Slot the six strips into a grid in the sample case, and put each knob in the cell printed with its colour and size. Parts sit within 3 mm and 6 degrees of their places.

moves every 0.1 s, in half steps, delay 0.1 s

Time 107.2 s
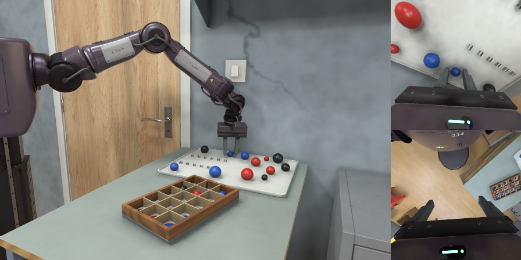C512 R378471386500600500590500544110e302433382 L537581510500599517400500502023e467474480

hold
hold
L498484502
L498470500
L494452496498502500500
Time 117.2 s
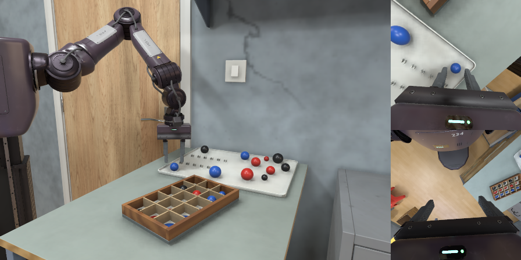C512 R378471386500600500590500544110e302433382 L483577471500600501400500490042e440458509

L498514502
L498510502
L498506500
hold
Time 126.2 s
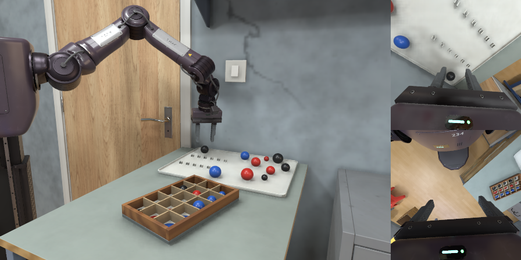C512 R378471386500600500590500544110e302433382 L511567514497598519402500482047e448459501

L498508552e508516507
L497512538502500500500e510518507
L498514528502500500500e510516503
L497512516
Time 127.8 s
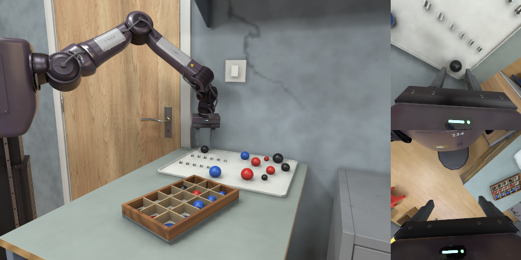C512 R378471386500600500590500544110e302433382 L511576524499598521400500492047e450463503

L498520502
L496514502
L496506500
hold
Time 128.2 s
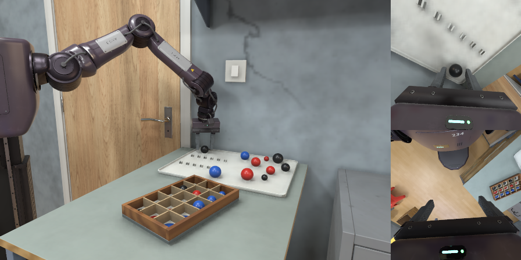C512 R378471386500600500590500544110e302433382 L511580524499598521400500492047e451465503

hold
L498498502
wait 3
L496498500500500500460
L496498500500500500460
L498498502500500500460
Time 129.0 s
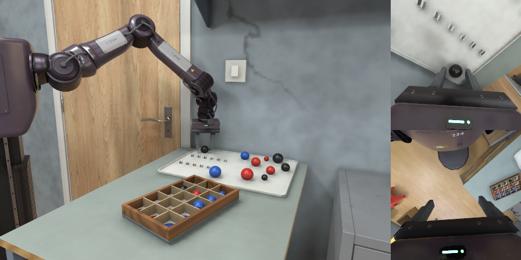C512 R378471386500600500590500544110e302433382 L511580524499598521400500492047e451465503

hold
L498498500500500500466
hold
hold
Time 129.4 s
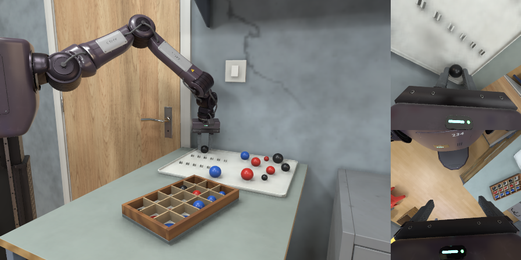C512 R378471386500600500590500544110e302433382 L512580524498598521400500492032e451465503

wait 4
L496486502
L496470500
L494450494
L491440481
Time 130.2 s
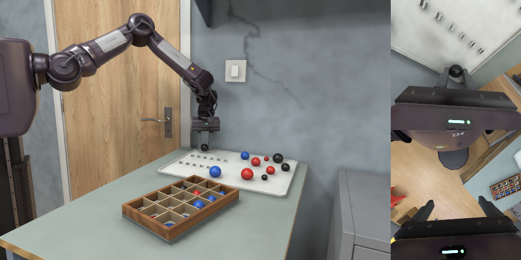C512 R378471386500600500590500544110e302433382 L511575524498598521400500492032e449461503

L485446453e480472495
L477460424
L474478408
L473492402
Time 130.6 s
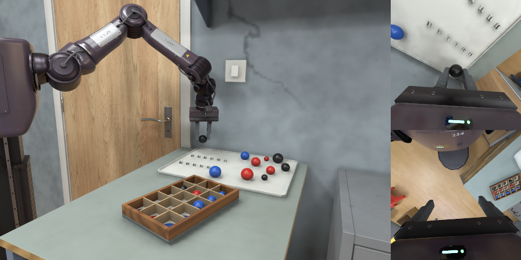C512 R378471386500600500590500544110e302433382 L507565508499598521400501492032e444455501

L473498402
L473498404
L471498402
L471498400
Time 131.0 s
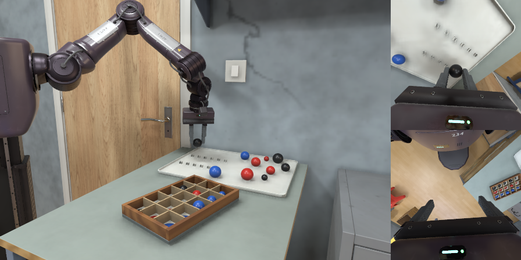C512 R378471386500600500590500544110e302433382 L502565489499598521400500492032e445454499

L469498400
L469498400e531522486
L469498402
L469498402
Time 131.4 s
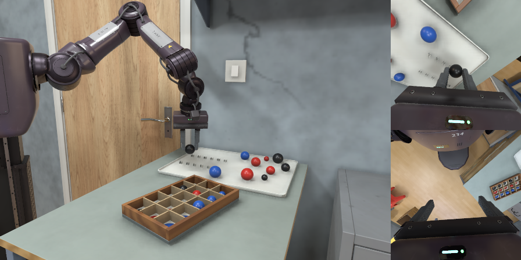C512 R378471386500600500590500544110e302433382 L495564466499598521400500492032e451458496

L471498402e537514454
L471498400e536506438
L469500398e536510436
L471498398e533512434
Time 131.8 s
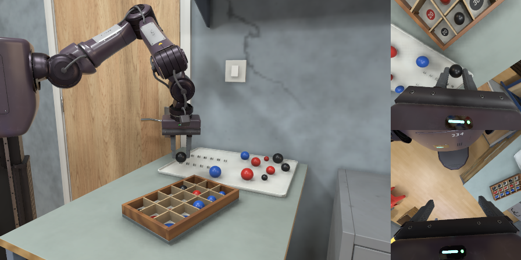C512 R378471386500600500590500544110e302433382 L488564441499598522400500492032e459460484

L471498400
L471498402
L470498408
L474500416
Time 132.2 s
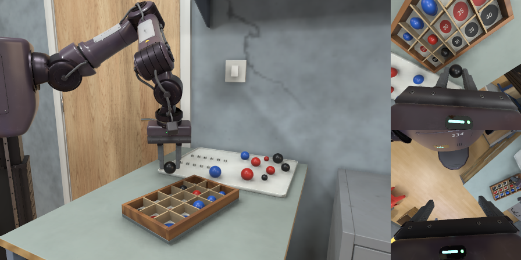C512 R378471386500600500590500544110e302433382 L482565419498598522400500492032e462461467

L479506430e505506434
L484510447e506512448
L488512465
L494514478
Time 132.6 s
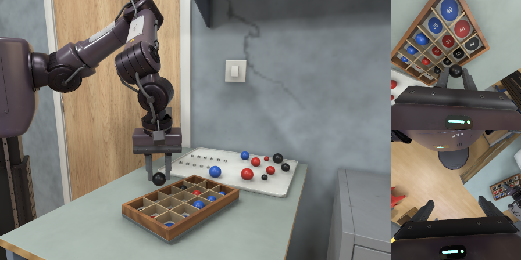C512 R378471386500600500590500544110e302433382 L478567407498598522400500492032e463462456

L495512488
L496508496
hold
L498500502
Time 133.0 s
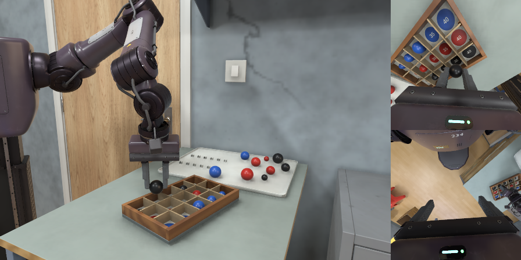C512 R378471386500600500590500544110e302433382 L478570404498598521400500492032e463463453

hold
hold
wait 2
L498506502
L498516502
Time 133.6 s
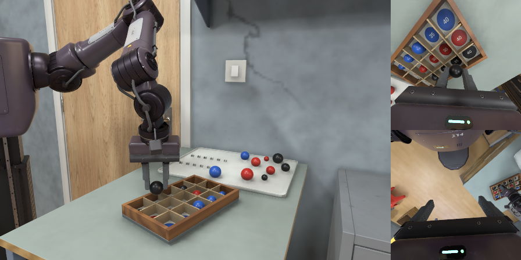C512 R378471386500600500590500544110e302433382 L478570404498598521400500492032e463463453

L496520502
L496516502
L496510502
L498506502
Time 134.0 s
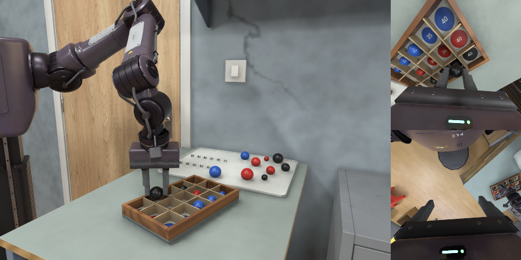C512 R378471386500600500590500544110e302433382 L478574405498598521400500492032e464465452

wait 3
L496498502500500500515
L496498502500500500505
hold
hold
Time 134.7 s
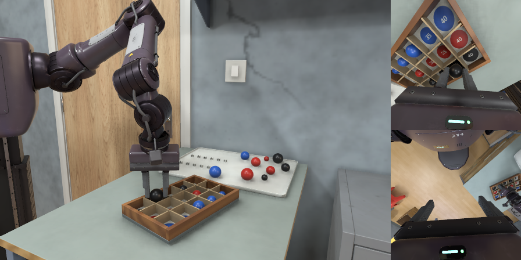C512 R378471386500600500590500544110e302433382 L478575405498598521400500492032e464465452

hold
hold
hold
hold
L498484500
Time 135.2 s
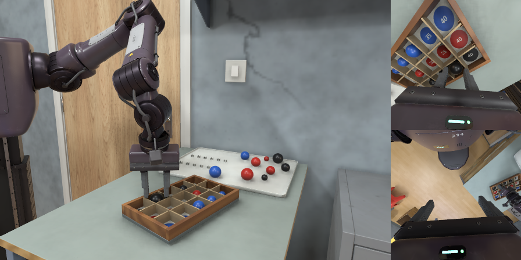C512 R378471386500600500590500544110e302433382 L478575405498598521400500492037e464465452

L502472504500500500510
L513464517
L528464534498500500500
L545472551496500500500
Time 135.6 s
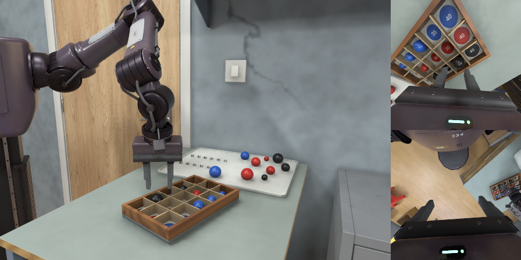C512 R378471386500600501590499544110e302433382 L481568408498598521400500492047e463462457

L558484564494500500500
L565490569494500498500
L565494571496500498500
L565498573496500500500
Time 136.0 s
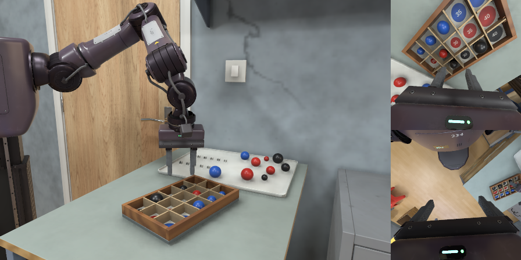C512 R378471387500600500590500544110e302433382 L496566423499599516400500492047e464464471

L567500573496500500500e501518540
L567500575496500498500
L567500575496500498500
L567498573494500498500
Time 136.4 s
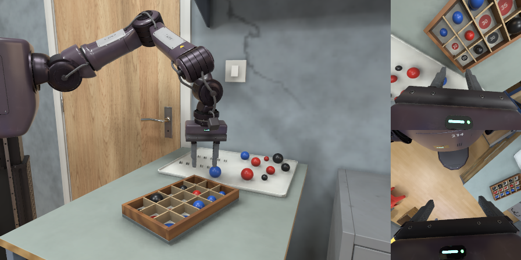C512 R378471386500600500590500544110e302433382 L512566439499599512400500492047e464467479

L567498573
L565498573496500500500
L565498573494500500500
L567498573494500498500
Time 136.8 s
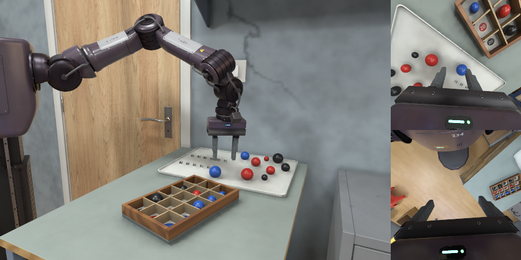C512 R378471386500600500590499544110e302433382 L528567455499600508400499492047e465469481

L567498575496500498500
L565496573496500498500
L563498571494500498500
L559502568
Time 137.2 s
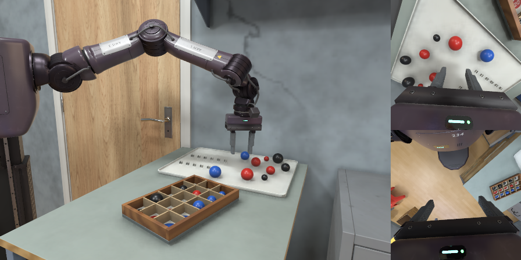C512 R378471386500600500590499544110e302433382 L544567471499600504400499492047e469476476

L554504562496500498500
L543506549496500498500
L531510538
L520514525498500498500
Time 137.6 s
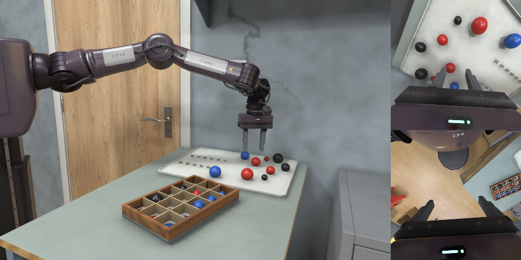C512 R378471386500600500590500544110e302433382 L555569482499600502400500493047e473487471

L509516517
L501512508
L498508504
hold
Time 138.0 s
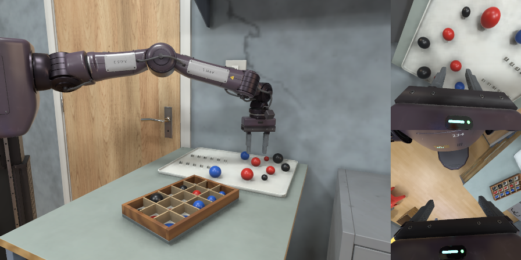C512 R378471386500600500590500544110e302433382 L557572484500600501400500492047e473492471

hold
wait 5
L492496501
hold
hold
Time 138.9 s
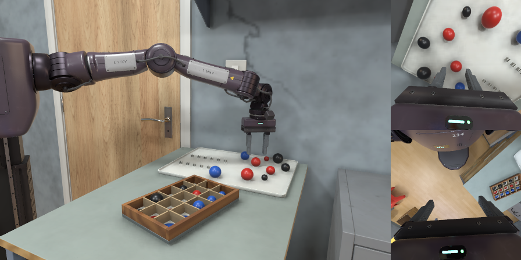C512 R378471386500600500590500544110e302433382 L557572484500600501400500492047e473491472

L494498500
L494504500
L494512500
L494518500e502508502
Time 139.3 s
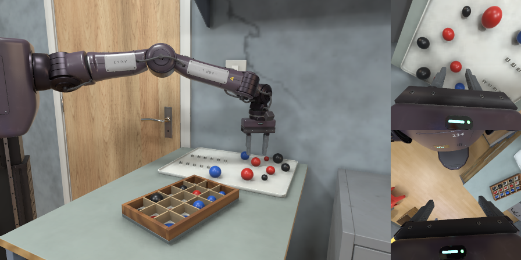C512 R378471386500600500590500544110e302433382 L557574484500600501400500492047e473492472

L494520502e502508504
L494518502e502508504
L494514502
L494508500
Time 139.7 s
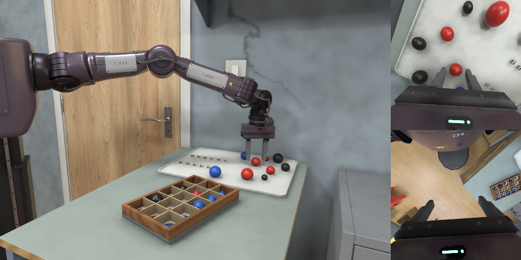C512 R378471386500600500590500544110e302433382 L557579484500600501400500492047e473493472

L496504500
L496502500
hold
hold
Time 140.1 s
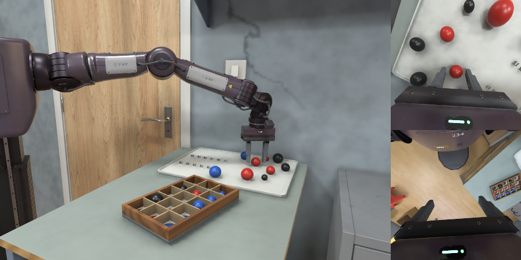C512 R378471386500600500590500544110e302433382 L557580484500600501400500492047e473494472

hold
L494496502500500500460
L494496502500500500460
L494496502498500500460
hold
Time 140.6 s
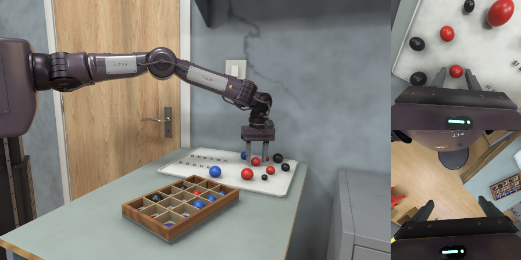C512 R378471386500600500590500544110e302433382 L557580484500600501400500492041e473494472

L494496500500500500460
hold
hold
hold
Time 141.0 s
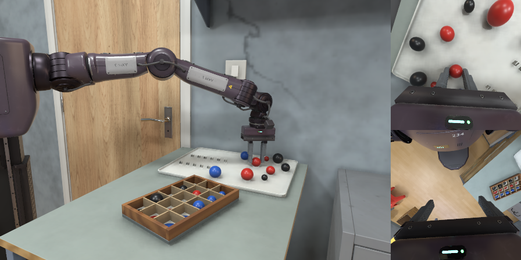C512 R378471386500600500590500544110e302433382 L557580484500600501400500492033e473494472

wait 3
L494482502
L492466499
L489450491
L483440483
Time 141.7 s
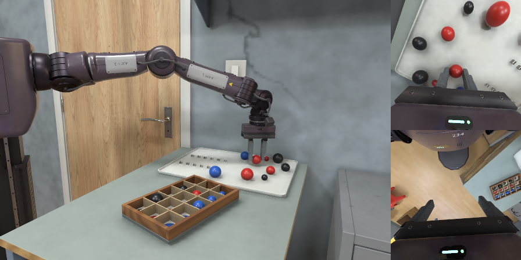C512 R378471386500600500590500544110e302433382 L557574484500600501400500492033e473490472

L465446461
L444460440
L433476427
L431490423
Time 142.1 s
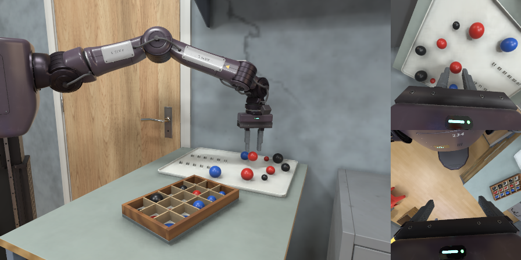C512 R378471386500600501590500544110e302433382 L549565473500600501400500493016e468473474

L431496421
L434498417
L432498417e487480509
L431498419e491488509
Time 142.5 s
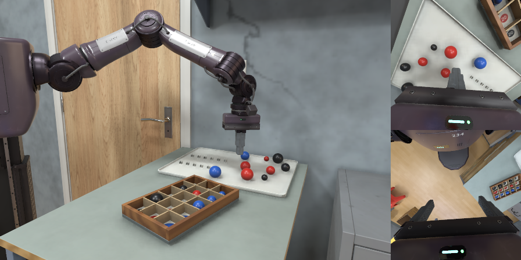C512 R378471386500600500590500544110e302433382 L534565456500600501400500492000e463465478

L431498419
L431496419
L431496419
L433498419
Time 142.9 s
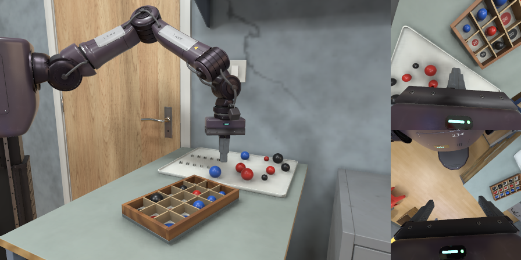C512 R378471386500600500590500544110e302433382 L519565437500600501400500492000e462462478

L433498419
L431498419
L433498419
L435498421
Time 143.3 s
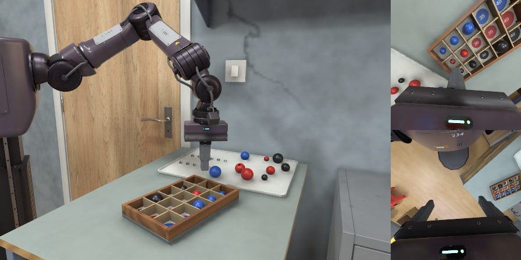C512 R378471386500600500590500544110e302433382 L504565419500600501400500492000e462461472

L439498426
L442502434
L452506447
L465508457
